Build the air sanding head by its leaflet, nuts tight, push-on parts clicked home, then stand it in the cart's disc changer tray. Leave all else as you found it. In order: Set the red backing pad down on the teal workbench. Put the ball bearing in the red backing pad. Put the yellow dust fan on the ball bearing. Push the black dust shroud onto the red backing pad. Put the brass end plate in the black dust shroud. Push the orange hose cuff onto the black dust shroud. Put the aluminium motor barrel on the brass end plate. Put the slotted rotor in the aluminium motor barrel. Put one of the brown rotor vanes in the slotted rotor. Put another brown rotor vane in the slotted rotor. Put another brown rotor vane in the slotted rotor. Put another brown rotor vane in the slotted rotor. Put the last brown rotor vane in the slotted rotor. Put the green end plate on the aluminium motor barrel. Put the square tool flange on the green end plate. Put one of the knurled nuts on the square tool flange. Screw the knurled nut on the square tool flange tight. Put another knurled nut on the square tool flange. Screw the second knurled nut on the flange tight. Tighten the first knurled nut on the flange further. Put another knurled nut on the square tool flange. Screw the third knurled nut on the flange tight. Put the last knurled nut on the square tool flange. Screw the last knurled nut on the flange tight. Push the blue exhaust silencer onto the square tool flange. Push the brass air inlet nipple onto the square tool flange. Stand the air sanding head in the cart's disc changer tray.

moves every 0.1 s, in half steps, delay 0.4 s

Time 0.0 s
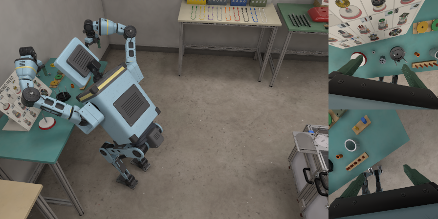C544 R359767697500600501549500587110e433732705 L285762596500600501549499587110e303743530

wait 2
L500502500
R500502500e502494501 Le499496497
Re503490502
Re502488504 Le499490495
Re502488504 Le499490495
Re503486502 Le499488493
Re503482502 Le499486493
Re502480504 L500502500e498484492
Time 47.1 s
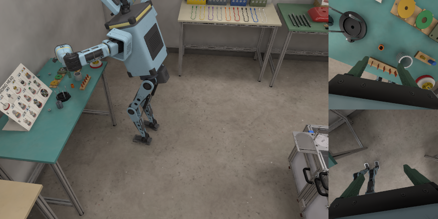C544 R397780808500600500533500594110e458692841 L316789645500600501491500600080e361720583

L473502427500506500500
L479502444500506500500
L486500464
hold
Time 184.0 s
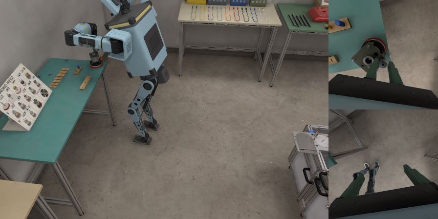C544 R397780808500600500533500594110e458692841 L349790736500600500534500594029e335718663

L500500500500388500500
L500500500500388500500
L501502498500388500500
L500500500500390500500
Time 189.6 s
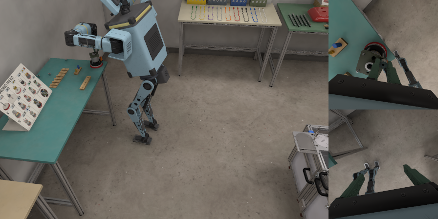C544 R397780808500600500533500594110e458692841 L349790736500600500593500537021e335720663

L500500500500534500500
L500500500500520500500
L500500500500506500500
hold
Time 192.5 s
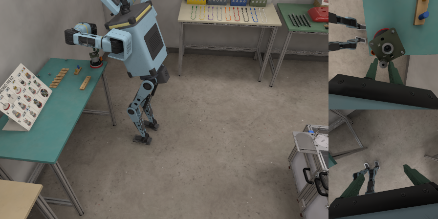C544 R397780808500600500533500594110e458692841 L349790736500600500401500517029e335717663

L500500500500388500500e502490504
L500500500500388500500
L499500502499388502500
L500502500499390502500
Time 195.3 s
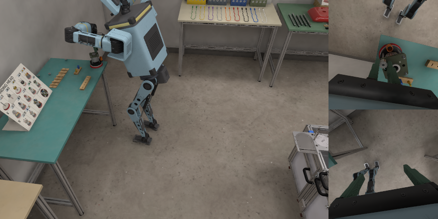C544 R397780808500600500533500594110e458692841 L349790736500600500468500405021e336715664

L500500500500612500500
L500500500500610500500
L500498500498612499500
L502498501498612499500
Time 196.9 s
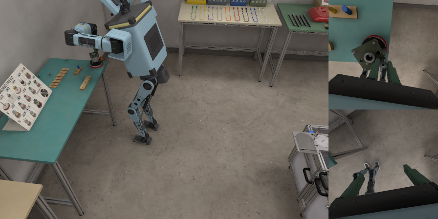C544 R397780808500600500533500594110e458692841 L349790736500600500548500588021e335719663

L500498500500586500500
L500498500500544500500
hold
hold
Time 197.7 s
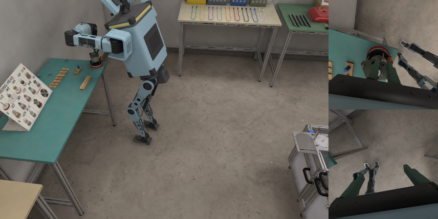C544 R397780808500600500533500594110e458692841 L349790736500600500600500495021e335719663

L500496500
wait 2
L500496500498500499511
hold
L500498500500500500500
L500502500
L500492500
L500476500
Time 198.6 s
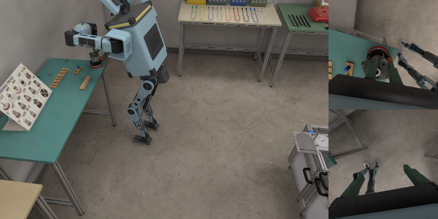C544 R397780808500600500533500594110e458692841 L349790736500600500600500495032e335719663

L500464500
L500460500
L500470500
L500486500
hold
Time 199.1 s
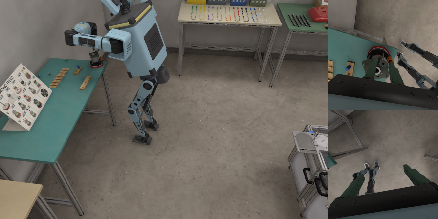C544 R397780808500600500533500594110e458692841 L349786736500600500600500495032e335717662

hold
hold
hold
L500502500
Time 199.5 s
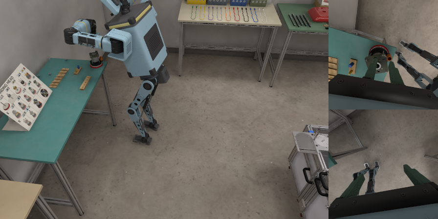C544 R397780808500600500533500594110e458692841 L349781736500600500600500495032e335715662

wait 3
B500501497
B500505489
B499511477
B499518465
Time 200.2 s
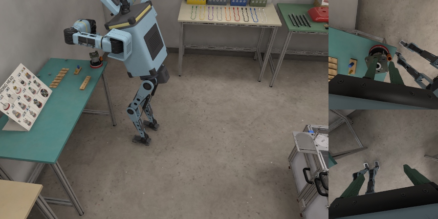C544 R397780808500600500533500594110e458692841 L349782736500600500600500495032e335715662

B499523454
B500527445
B500531437
B500533432
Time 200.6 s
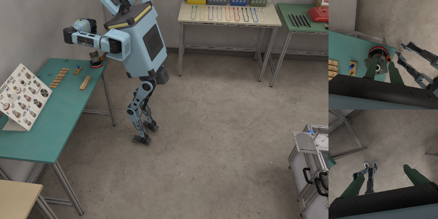C544 R402780807500600499539500592110e466692836 L350782739500600500599500489032e332715665

B500535428
B500536426
B500536427
B500534430
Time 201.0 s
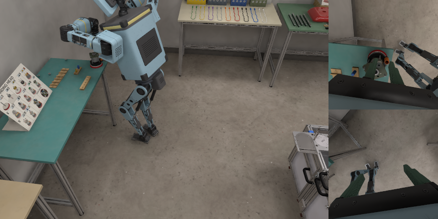C544 R418780801500600500555500583110e485692819 L354782743500600500596500471032e323715675

B500531436
B500528441
B500524450
B500519461
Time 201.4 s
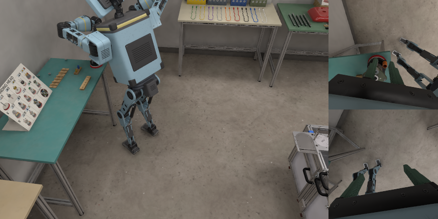C544 R434780790500600500572500570110e504692793 L360782748500600500587500451032e314715688

B500513473
B500507485
hold
hold
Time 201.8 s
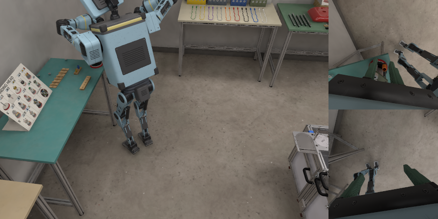C544 R444780781500600500582500558110e514692773 L364782751500600500579500438032e310715699

hold
hold
hold
L483500490500492500506
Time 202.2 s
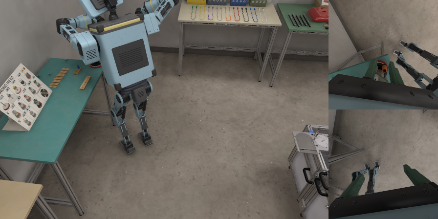C544 R446780780500600500583500555110e515692770 L365782752500600500577500436032e309715701

L463502481500484500500
L442504472500474500500
L428504464500468500500
L420504459500464500500
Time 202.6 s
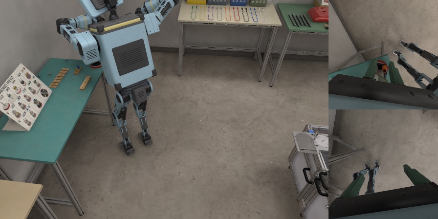C544 R446780780500600500583500556110e515692770 L364782751500600500578500438038e308715700

L415504459500462500500
L414504458500462500500e450496426
L416504457498464499500e456496427
L416504457498462499500e462500425
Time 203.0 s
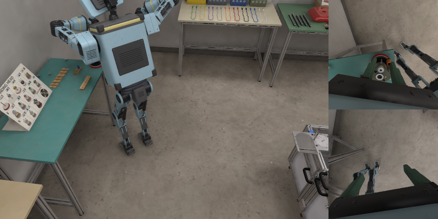C544 R446780780500600500583500556110e515692770 L350782743500600500590500457038e298715688

L415506459499462502500e466504426
L414508458499462502500e471504426
L415516456500462500500e474510425
L414518458500462500500e478512425
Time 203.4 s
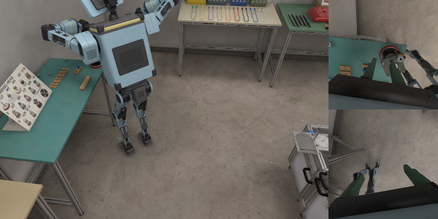C544 R446780780500600500583500555110e515692770 L331784734501600500599499484038e288715672

L416520457499464502500e484512431
L415524456499462502500e487512433
L415528459500462500500e491514435
L414526458500462500500e494514441
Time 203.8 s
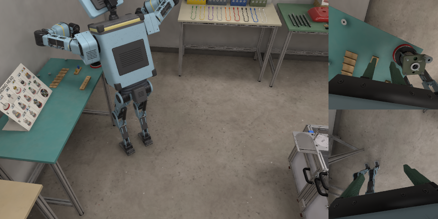C544 R446780780500600500583500555110e515692770 L313786724501600500599499512038e283717655

L414524458500462500500e497512448
L416526457500462500500e499512449
L415522459500462500500
L416526457499464502500
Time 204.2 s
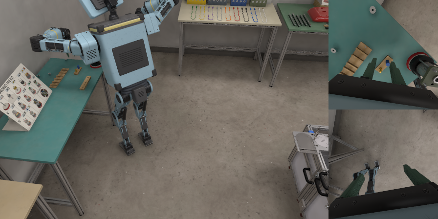C544 R446780780500600500583500556110e515692770 L295792715500600500592500540038e281720641

L414526458499464502500
L414524458500462500500
L415524459500462500500
L415526456499462502500
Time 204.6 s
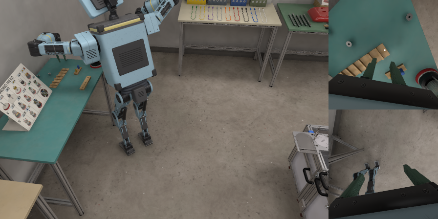C544 R446780780500600500583500555110e515692770 L277797705500600500577500564038e281722631

L416526457499462502500
L414526458502462501500e500506496
L415524459502462501500e499502506
L421522462499464502500
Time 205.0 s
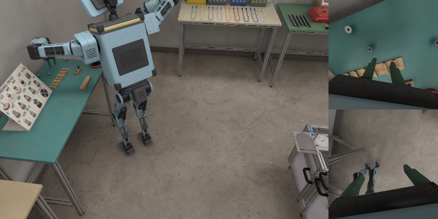C544 R446780780500600500583500555110e515692770 L258803695501600500556500583038e281725626

L427520463499468502500
L442520472500474500500
L457512478500482500500
L476506489499490502500
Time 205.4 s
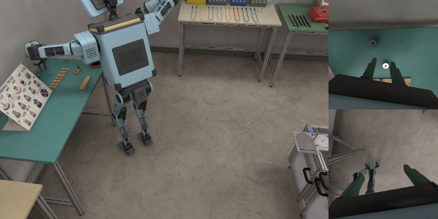C544 R446779780500600500583500556110e515692770 L240808686500600500531500595038e281726627

hold
hold
hold
L502514504
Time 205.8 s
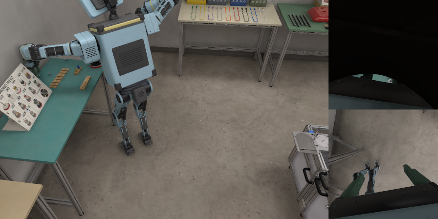C544 R446780780500600500583500556110e515692770 L231811681501600500516500599038e281729630

L502530508
L503534506
L501528503502500501500
L502516501
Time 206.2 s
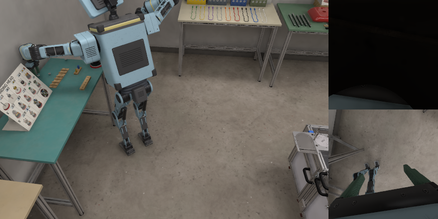C544 R446780780500600500583500556110e515692770 L231812681500600500516500599038e281729631

hold
L500500500
L498500499500500500462
hold
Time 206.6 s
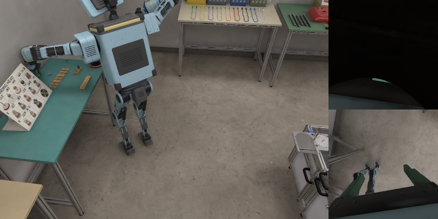C544 R446780780500600500583500556110e515692770 L231818682500600500516500599038e281732633

hold
hold
hold
hold
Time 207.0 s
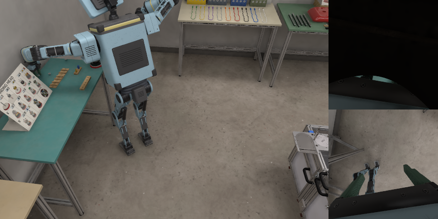C544 R446780780500600500583500556110e515692770 L231818682500600500516500599022e281732633

L505478503500498500500
L513460505500494500500
L537456512500484500500
L560464516500474500500
L575470522500468500500
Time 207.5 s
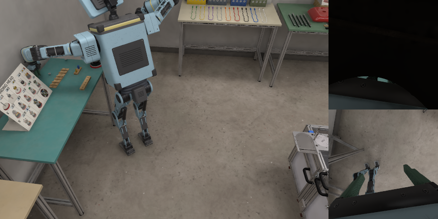C544 R446780780500600500583500555110e515692770 L232816682500600500516500599021e281731632

L581474523499464497500
L583476524499464497500
L585474525500464500500e500484491
L585474525500462500500
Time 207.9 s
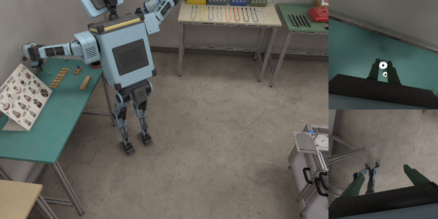C544 R446780780500600500583500556110e515692770 L243808686499600500499500600021e282727625

L585476525501462498500
L583478524501464498500
L584476527500464500500
L582474526500462500500
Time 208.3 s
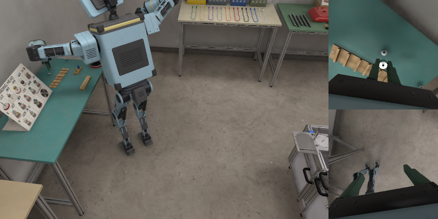C544 R446780780500600500583500555110e515692770 L261802692499600500472500596021e282724622

L583474524499462497500
L583476524499464497500
L585476525500464500500e496486532
L585476525500462500500e496484539
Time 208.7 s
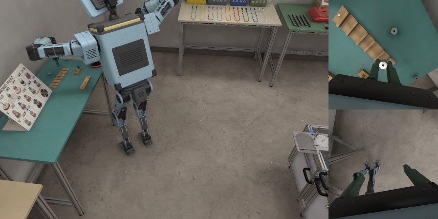C544 R446780780500600500583500555110e515692770 L279797697499600500447499585021e282723623

L583476524500462500500e497486542
L583476524500464500500
L582476526501464498500
L585476525501462498500
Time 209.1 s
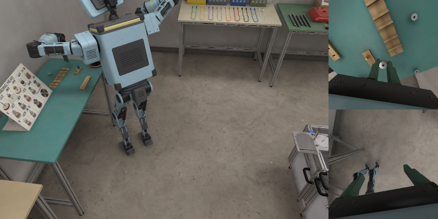C544 R446780780500600500583500555110e515692770 L297792703500600500426500567021e281721630

L583476524500462500500
L583480524500464500500e510482572
L583484524498464499500e511482573
L577490523498466499500e516490573
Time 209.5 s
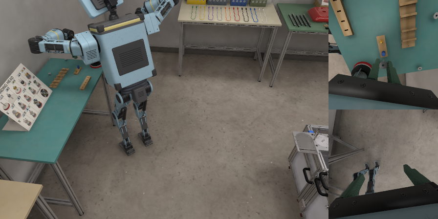C544 R446780780500600500583500555110e515692770 L315787709500600500410500544021e281718641

L569496521501468498500e520494566
L554506515501476498500
L535512511500478500500
L518510505500450500500
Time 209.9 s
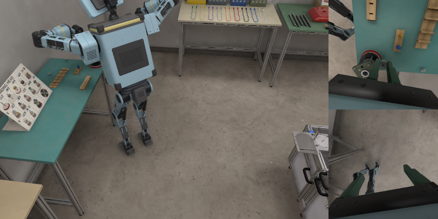C544 R446780780500600500583500555110e515692770 L332783714500600500402500519021e283715657

L505504503500418500500
L500500500500404500500e500498500
L498500499500402500500
L500498500502400501500
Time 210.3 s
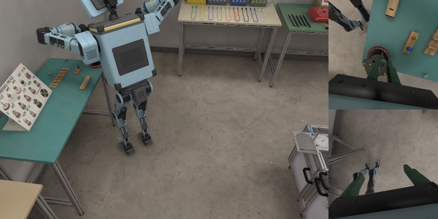C544 R446780780500600500583500555110e515692770 L341785717500600500400500494021e286716666

L500500500500406500500
L500500500500442500500e502496501
L500500500500478500500
hold
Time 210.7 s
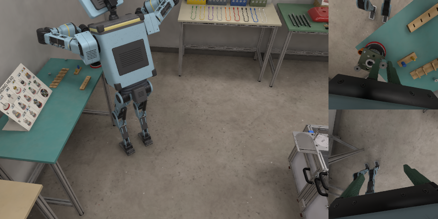C544 R446780780500600500583500555110e515692770 L341785717500600500430500429021e286716666

hold
hold
L499504502
L498508503
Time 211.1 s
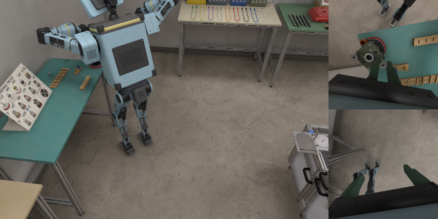C544 R446780780500600500583500555110e515692770 L341785717500600500451500413021e286716665

L500512504
L501512503
L501510503
L501510503
L500510500
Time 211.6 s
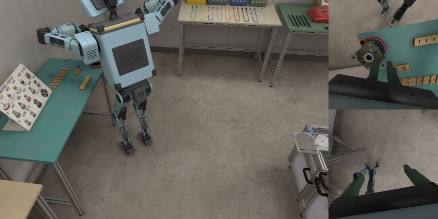C544 R446780780500600500583500555110e515692770 L340786718500600500451500413021e286717666

L500510500
L500498500
hold
hold
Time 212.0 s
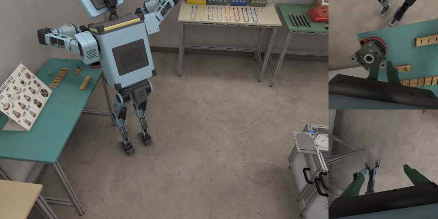C544 R446780780500600500583500555110e515692770 L341788718500600500451500413021e286718667

hold
hold
hold
L500502500
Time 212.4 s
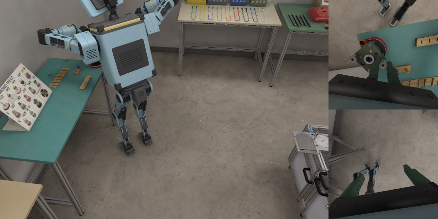C544 R446780780500600500583500555110e515692770 L341788718500600500451500413021e286718667

L500506500
L500510500
L500510500
L500510500
hold
L500500500
hold
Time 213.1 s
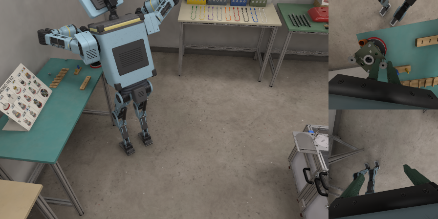C544 R446780780500600500583500555110e515692770 L341790718500600500451500413021e286719667

hold
hold
hold
hold
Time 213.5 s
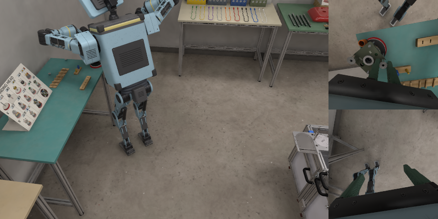C544 R446780780500600500583500555110e515692770 L341790718500600500451500413021e286719667

L499500502500544500500
L499500502500590500500
L499500502500608500500e501494503
L499500502500608500500
L499500502500610500500
L499500502500610500500e500494500
